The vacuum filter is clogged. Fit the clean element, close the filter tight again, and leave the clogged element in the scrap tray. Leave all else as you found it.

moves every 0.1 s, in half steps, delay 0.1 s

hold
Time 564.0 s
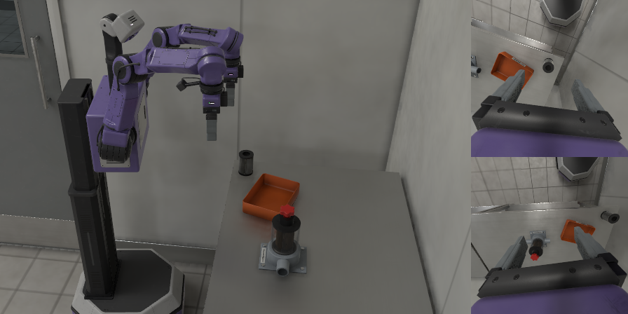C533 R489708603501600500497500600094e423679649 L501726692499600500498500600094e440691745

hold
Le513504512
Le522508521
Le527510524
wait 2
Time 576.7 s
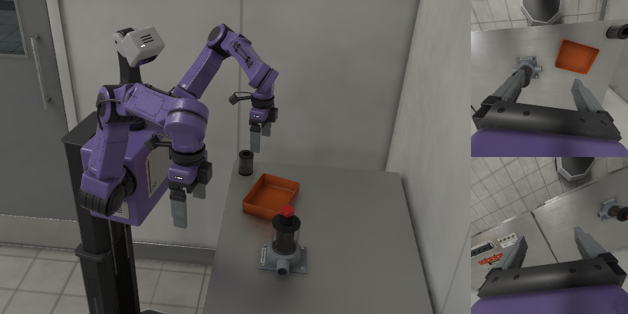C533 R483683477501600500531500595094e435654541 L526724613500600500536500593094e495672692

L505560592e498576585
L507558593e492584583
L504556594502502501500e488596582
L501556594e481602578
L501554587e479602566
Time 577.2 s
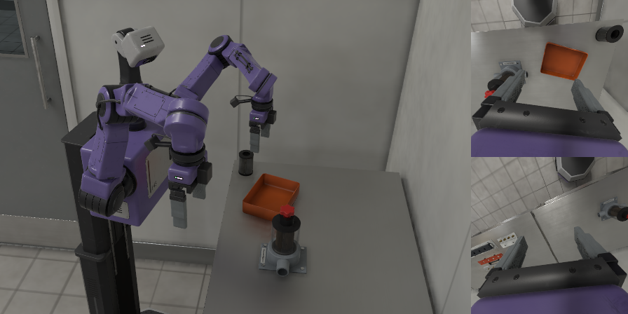C533 R482683476501600500531500595094e435654541 L527737633499600500537501593094e495690711

L502548576503500500500e479592554
L502538556
L503526537
L502514518
hold
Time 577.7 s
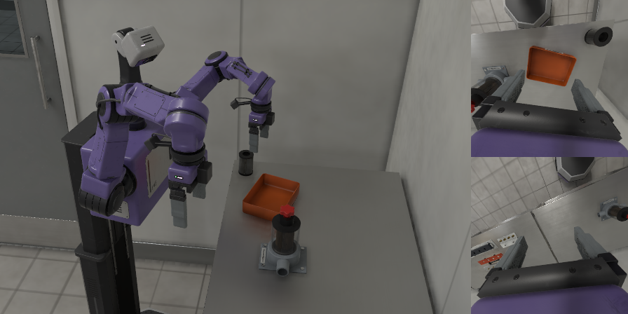C533 R482683477501600500531500595094e435654541 L527747648499600500537500593094e491708722

hold
hold
hold
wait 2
R505506504500504500500
R514514508500508500500 L500500500
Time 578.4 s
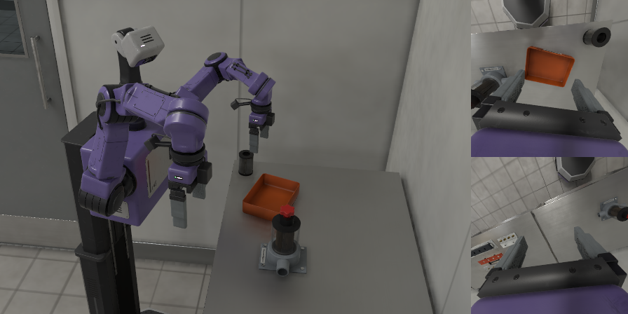C533 R482683477501600500531500595094e435654541 L527747649499600501537500593094e490709722

R529528514500514500500
R545542520500520500500
R559558528500528500500
R570568533500534500500
R574574534500536500500
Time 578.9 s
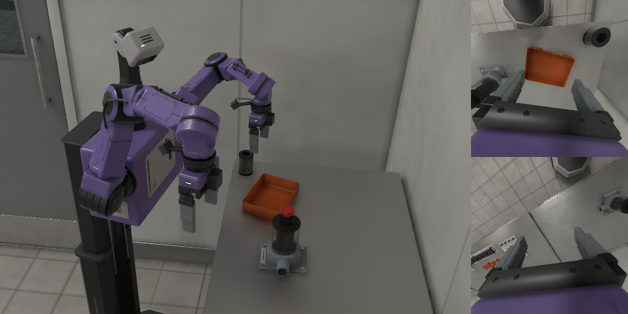C533 R489689480501600500542500591094e440655545 L527747649499600501537500593094e490709722

R577574533500538500500
R575574532500538500500e554528524
R575572532500538500500e550528519
R575570532501536498500e538522505
R576568535501536498500e521512488
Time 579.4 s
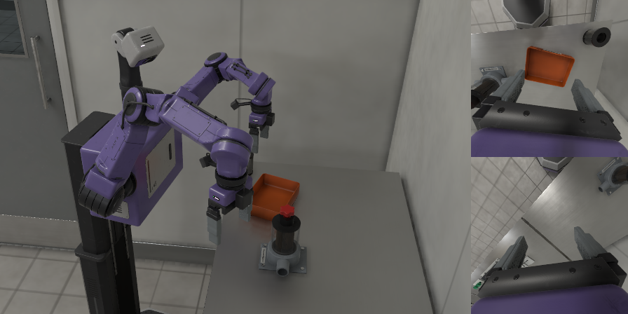C533 R506705487500600500566501575094e451660550 L527747649499600501537500593094e490709722

R570566540500536497500e511506485
R564560548498534499497e507502490
R553552563498532499500e502500501
R547544578500528500496e497498508
R542538592501528498500e489494509
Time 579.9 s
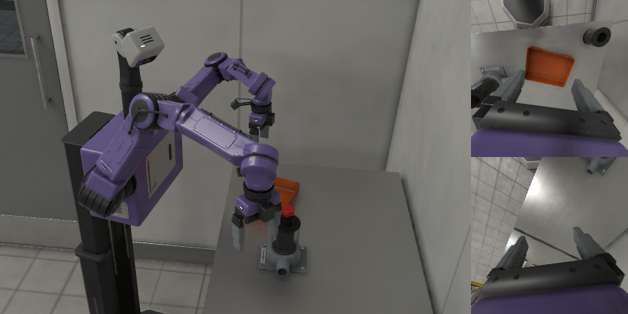C533 R520719496500600499583501556091e454662548 L527747648499600501537500593094e490709722

R538534598501526498497e487492505
R534532601501526498500e486492499
R532530599501524498497e489494495
R534530601500524500500e495498489
R535530602500524500497e504500488
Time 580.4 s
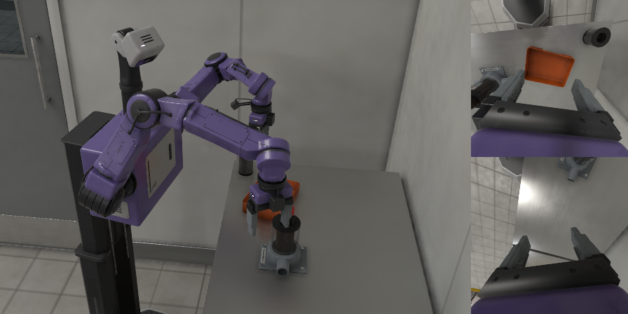C533 R529727516500600499593500538082e452661549 L527747649499600501537500593094e490709722

R537532603500526500500e511504485
R535532602501526498497e518508486
R535534599501526498500e523514485
R535532599501524498497e529518487
R533532598501524498500e534524490
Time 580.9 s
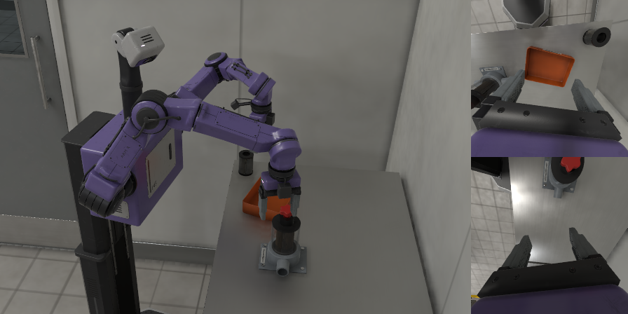C533 R536734538500600499598500520076e455662547 L527747649499600501537500593094e490709722

R533532598501524498500e537526500
R528534594501524498500e538528505
R525538589500522500495e539530508
R520542578500520500500e538530502
R517546566501516498500e534530505
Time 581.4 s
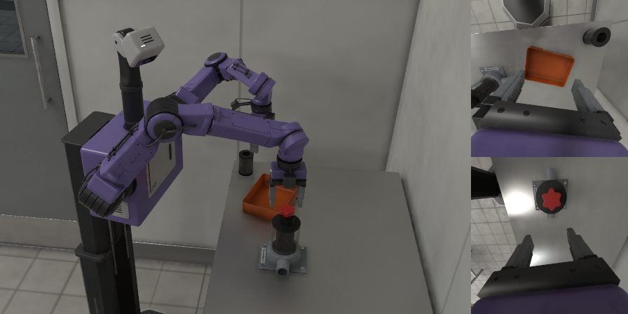C533 R543742559500600499600500502068e462668546 L527747649499600501537500593094e490709722

R513544551501512498500e525524510
R508540540501508498500e520520510
R503530530
R502522521
hold
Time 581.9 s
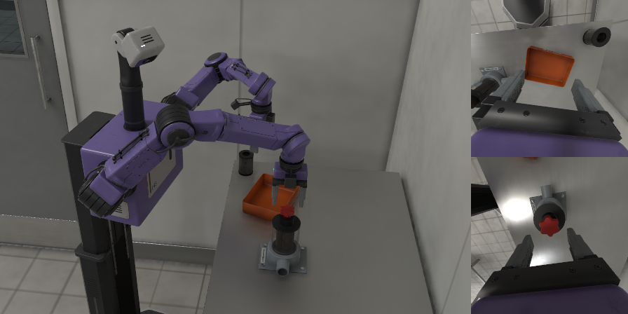C533 R546751570500600499600500493068e468673548 L527747649499600501537500593094e490709722

hold
hold
hold
R500504500
R500512500
R500524500e509508491
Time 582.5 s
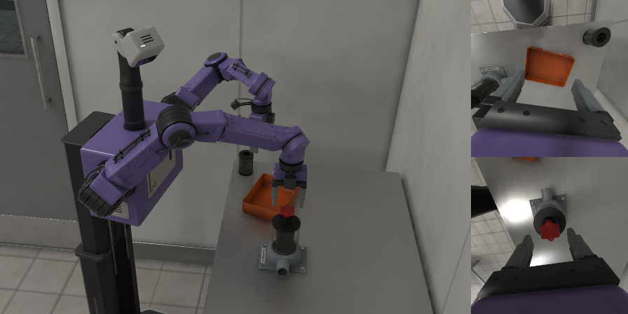C533 R546752572500600499600500493068e469674549 L527747649499600501537500593094e490709722

R500534500e513514482
R500542500e514516483
R500542500
R500534500
R499524502500502500500
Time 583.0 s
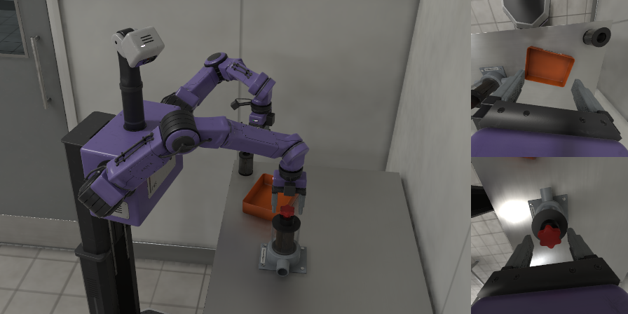C533 R546759572500600499600500493068e471676547 L527747649499600501537500593094e490709722

hold
R500504500
hold
R501500498500500500460
R500500500500500500460
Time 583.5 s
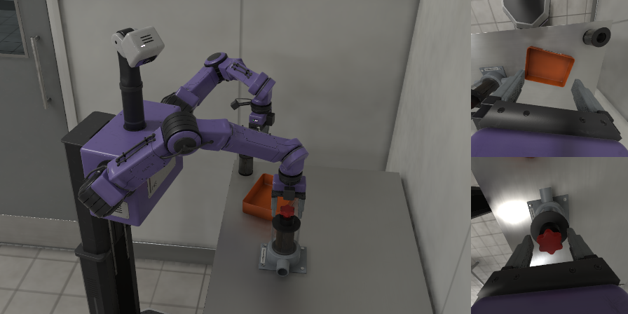C533 R546762572500600499600500492068e472677547 L527747649499600501537500593094e490709722

R500500500500500500460
R497500500500500500490
R497500500500500500490
R497500500500500500490
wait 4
R498500499500484500500
R498500499500470500500
R500500500500458500500
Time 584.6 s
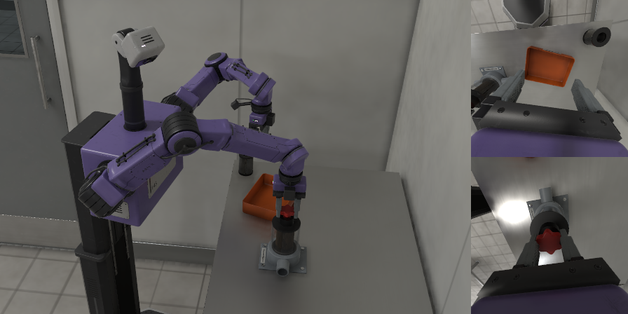C533 R546762572500600499600500493042e472677547 L527747649499600501537500593094e490709722

R500500500500456500500
R500500500500456500500
R500498500500456500500
R500498500500456500500
R499500502500456500500
